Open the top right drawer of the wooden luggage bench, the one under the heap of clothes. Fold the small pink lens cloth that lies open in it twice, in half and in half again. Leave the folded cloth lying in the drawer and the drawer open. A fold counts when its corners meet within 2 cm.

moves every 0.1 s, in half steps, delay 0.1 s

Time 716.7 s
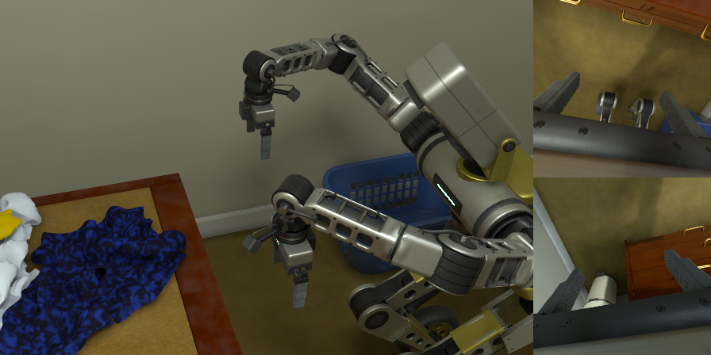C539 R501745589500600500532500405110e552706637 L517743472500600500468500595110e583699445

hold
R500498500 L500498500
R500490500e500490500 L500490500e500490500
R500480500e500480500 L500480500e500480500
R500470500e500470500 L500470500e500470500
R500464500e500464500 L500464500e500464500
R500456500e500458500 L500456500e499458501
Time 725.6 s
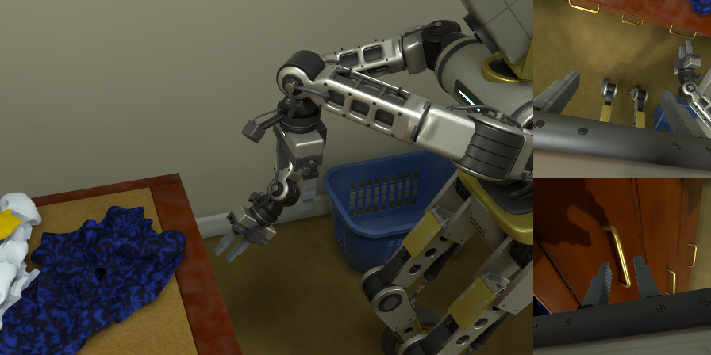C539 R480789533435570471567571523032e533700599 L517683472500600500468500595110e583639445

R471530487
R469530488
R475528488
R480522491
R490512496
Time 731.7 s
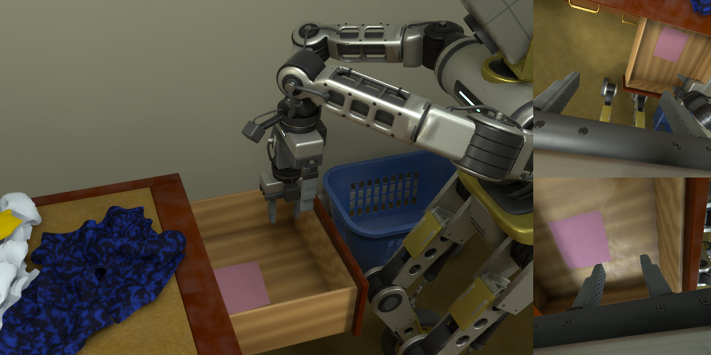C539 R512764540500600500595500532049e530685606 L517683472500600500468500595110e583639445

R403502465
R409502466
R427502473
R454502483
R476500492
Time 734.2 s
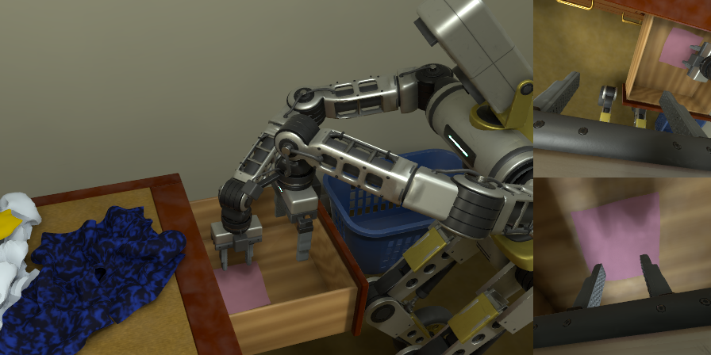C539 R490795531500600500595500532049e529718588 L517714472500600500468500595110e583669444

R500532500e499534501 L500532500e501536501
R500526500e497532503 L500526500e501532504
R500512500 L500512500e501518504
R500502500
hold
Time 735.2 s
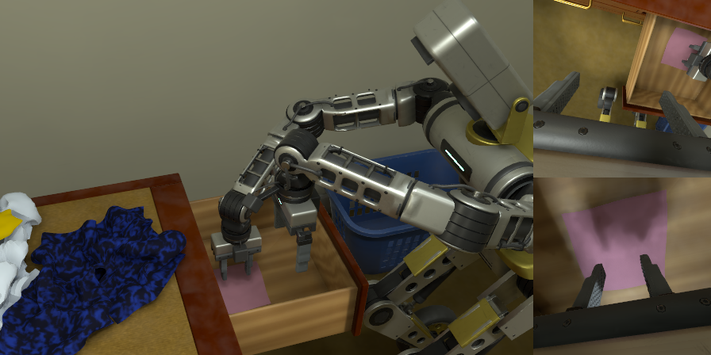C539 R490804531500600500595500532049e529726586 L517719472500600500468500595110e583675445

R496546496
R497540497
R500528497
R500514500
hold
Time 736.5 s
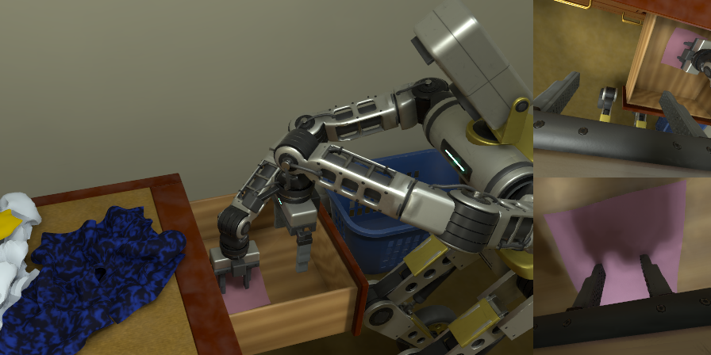C539 R489813530500600499595500531049e531731583 L517719472500600500468500595110e583675445

R500506500
R501506499500500500490
hold
R501506501500500500493
hold
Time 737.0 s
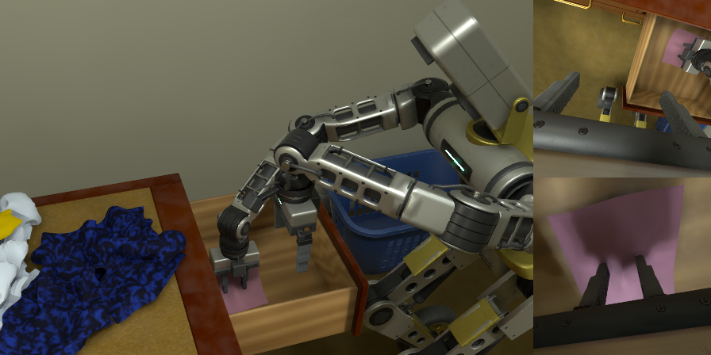C539 R489813530500600499595500531030e531731583 L517719472500600500468500595110e583675445

R501506499500500500494
R500506500
R500506503500500500494
R501506501
R501506499500500500493
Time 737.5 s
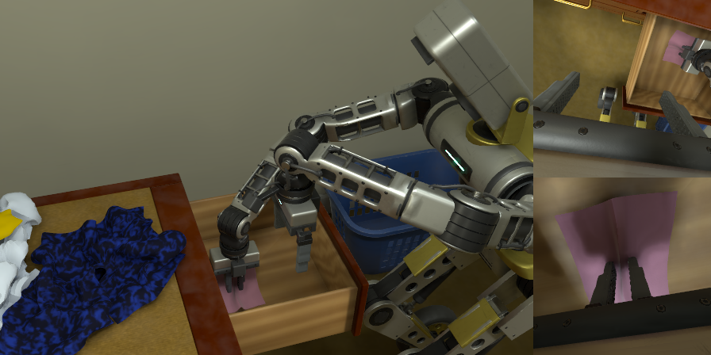C539 R489813530500600499595500531019e531731583 L517719472500600500468500595110e583675445

R501506501
R500506503500500500496
R501506501
R501506499501500499495
R500506500
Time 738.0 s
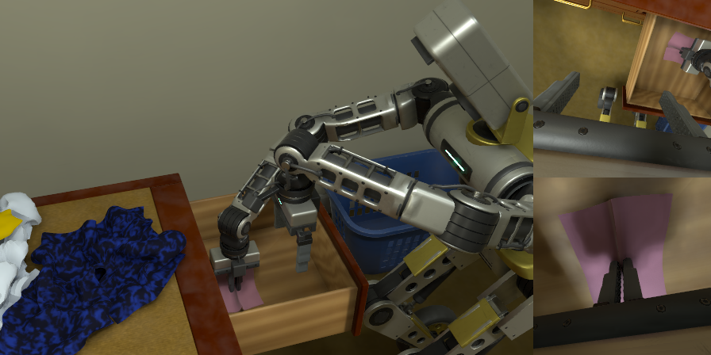C539 R489813530500600499595500531002e531731583 L517719472500600500468500595110e583675445

R500506503500500500500
hold
hold
R500500503
R500494503
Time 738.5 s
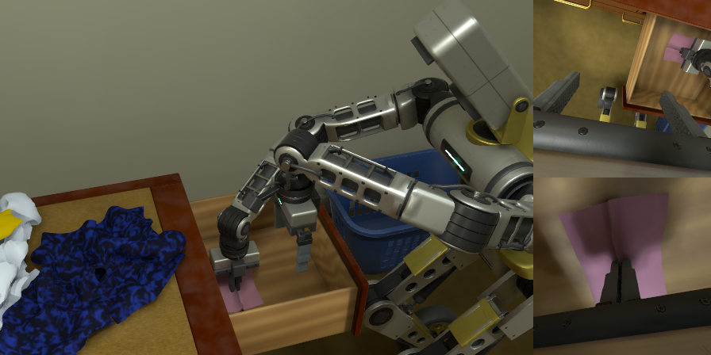C539 R489813530500600500595500531002e531731583 L517719472500600500468500595110e583675445

R499476501
R500458500
R500446500
R500440497
R500444500
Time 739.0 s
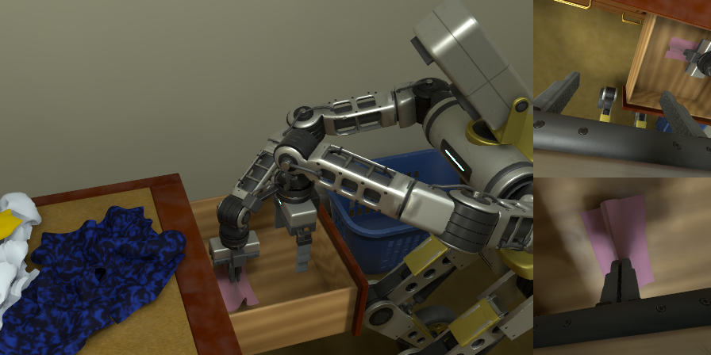C539 R489801530500600500595500531002e529726587 L517719472500600500468500595110e583675445

R500452500
R500472500
hold
hold
hold
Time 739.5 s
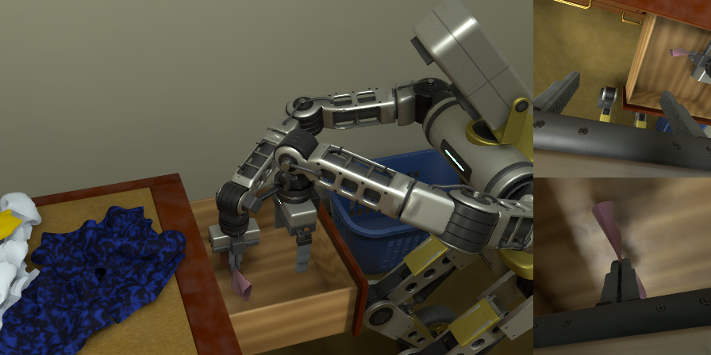C539 R489795530500600500595500531002e528723588 L517719472500600500468500595110e583675445

hold
hold
hold
hold
hold
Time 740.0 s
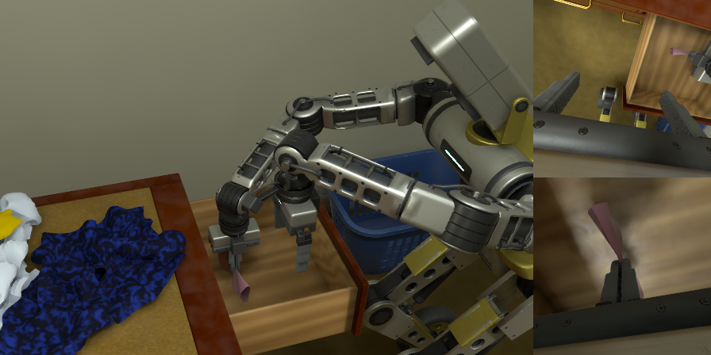C539 R489795530500600500595500531002e528723588 L517719472500600500468500595110e583675445

hold
hold
hold
hold
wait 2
R504504502498500504500
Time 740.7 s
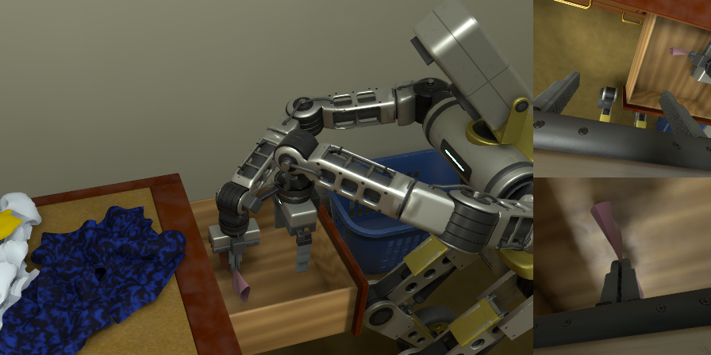C539 R489795530500600500595500531002e528723588 L517719472500600500468500595110e583675445

R510510504497500511500e499494525
R517518506494500520500e501494541
R524522508491500525500
R528524509492500524500
R528526509492500521500
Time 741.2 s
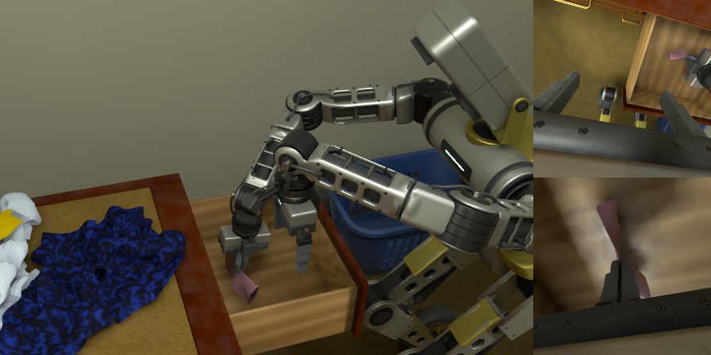C539 R493799531484599495594517531002e529722599 L517719472500600500468500595110e583675445

R527526508492500521500
R527526508494500520500
R527526508495500515500
R527524508495500515500
R527522510495500513500
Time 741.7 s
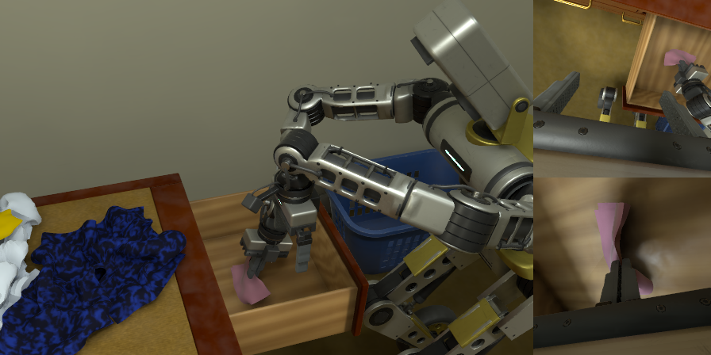C539 R501806534467594489589535529002e531726606 L517719472500600500468500595110e583675445

R525518509497500508500
R521516508498500507500
R518514505500500506520
R513506505501500499500
R507498502502500493500
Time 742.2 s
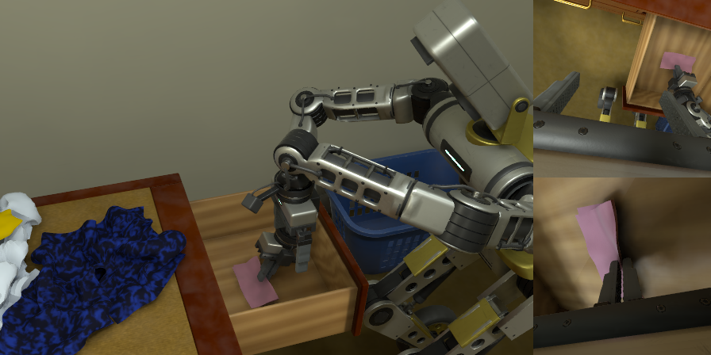C539 R506810536460591487586542528020e533729608 L517719472500600500468500595110e583675445

R503494500502500490500
R504492502505500487500e493480493
R508486503508500479500e492476491
R513480505509502472508
R508478503508510470500
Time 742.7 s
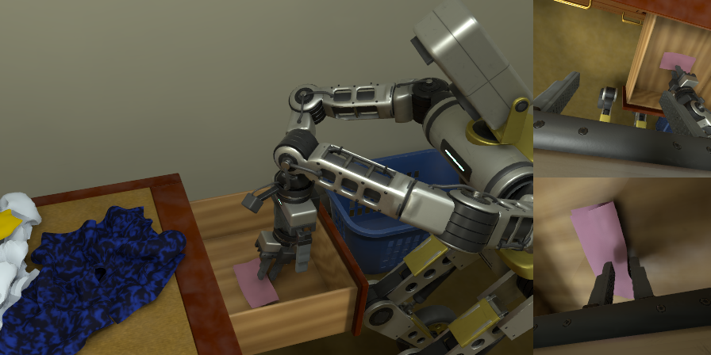C539 R509808536474596491591527530022e531725606 L517719472500600500468500595110e583675445

R504476502508518473513 L500500500
R500476500506524475500
R499478499506526477504
R496482498505528482500
R494488497505532487500
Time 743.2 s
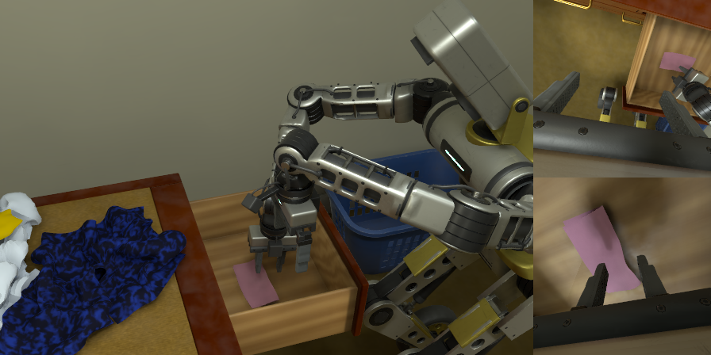C539 R509802537497600500599503512041e530723602 L517719472500600500468500595110e583675445

R493496498503534492500
R493500498503536497500
R493502498503536500500e497496489
R493502498503536500503
R490502498501536499500
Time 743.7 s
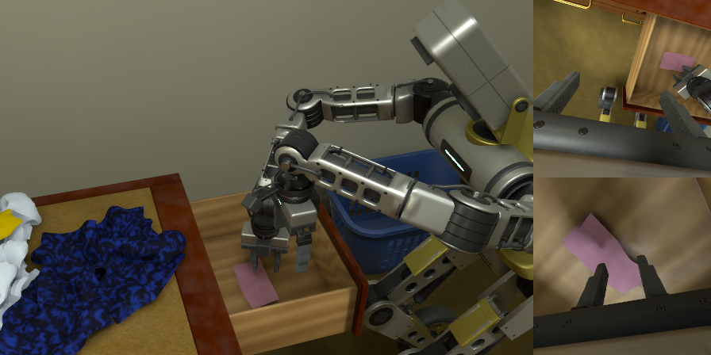C539 R507801536503600503598498478043e529723599 L517719472500600500468500595110e583675445

R492502497501536499500
R492502497503536500500
R493502498503534500500
R492502497501534499500
R492502497501536499503
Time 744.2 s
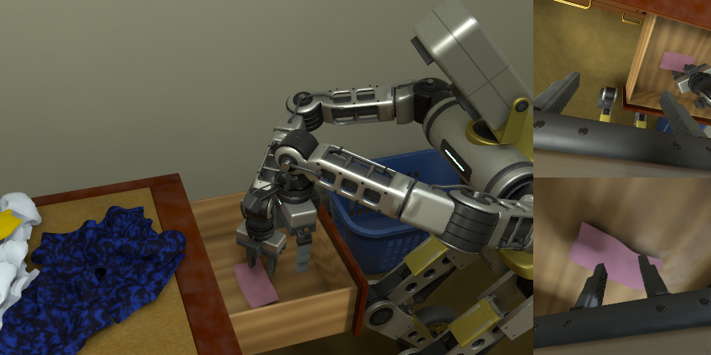C539 R505801535505600504586498449044e529724597 L517719472500600500468500595110e583675445

R492502497501536499500
R493502498501536499500
R493502498503536500500
R492502497503536500503e499498490
R492500497501534499500e497496489
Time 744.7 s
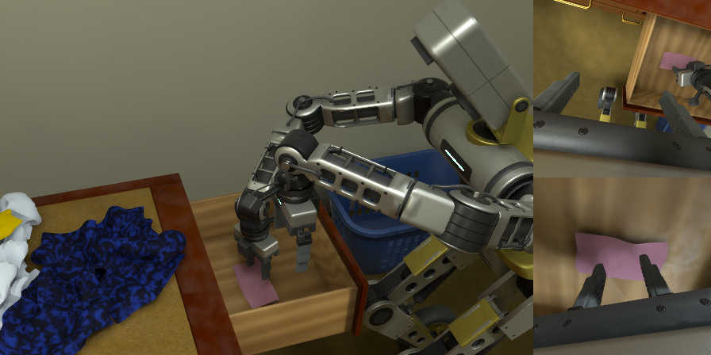C539 R503802535507600504561499421050e529725594 L517719472500600500468500595110e583675445

R492500497501534499500
R494502497503534497500
R494502497501530499500
R496500498500520500500
R497500500500510500500
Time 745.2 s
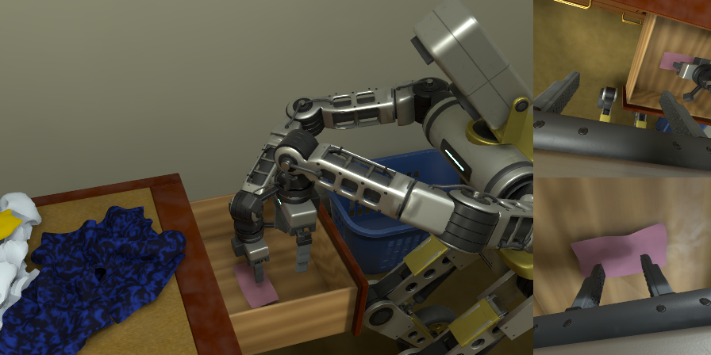C539 R501802534510599503534499406050e529726593 L517719472500600500468500595110e583675445

hold
R499500499
hold
R500500500
R501502501
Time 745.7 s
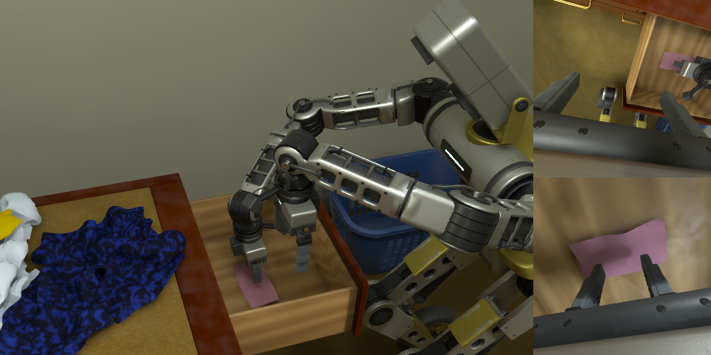C539 R501802534510599503532499405050e529726592 L517719472500600500468500595110e583675445

R508512506501498501500
R518524510503496500500
R522534512501494499500
R522538512500494500500
R515534507
